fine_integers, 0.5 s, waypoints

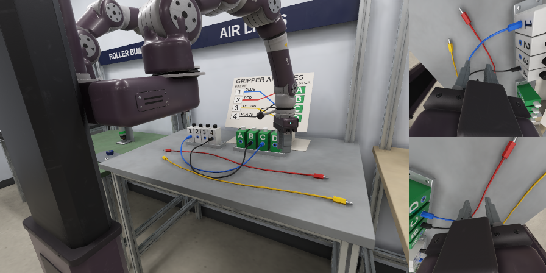R 475 -333 913, 0 1 -100, -80 -60 0, 35. L 475 167 967, -1 -1 -100, 87 -50 0, 35. Base. Camera -306 -497 1200, 80 53 -28, 53 -84 -8
47469,-33286,91313,-28033,14064,21,3451,47510,16705,96691,27159,15776,-139,3450,0,0,0

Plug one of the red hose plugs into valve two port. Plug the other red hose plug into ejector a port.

46497,-42395,89558,-23503,20817,32,3450,47434,22330,91504,21258,23188,-58,3450,-2,4,-1
